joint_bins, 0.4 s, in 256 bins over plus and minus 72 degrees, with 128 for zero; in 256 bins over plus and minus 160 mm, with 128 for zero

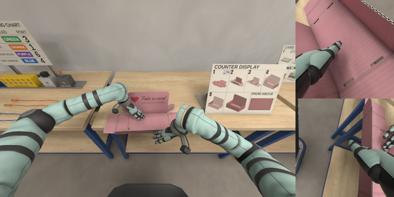R joints 44 36 -38 134 113 -141 75, 319 -105 917, -20 -34 -92, 47 79 -39, 27, tips 46 87 63, 23 122 80, -1 131 83. L joints 68 44 -60 95 105 -92 8, 484 111 886, -4 37 -93, -17 91 37, 25, tips 46 -87 63, 22 -121 81, 8 -128 86. Torso joints 245. Base. Head 0 37. Camera 144 1 1374, 72 0 -70, 0 -100 0

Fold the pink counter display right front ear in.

111 150 149 131 140 132 89 83 128 128 128 128 128 128 130 127 130 128 128 128 128 128 128 128 31 128 128 128 128 128 128 127 127 128 129 128 128 128 128 128
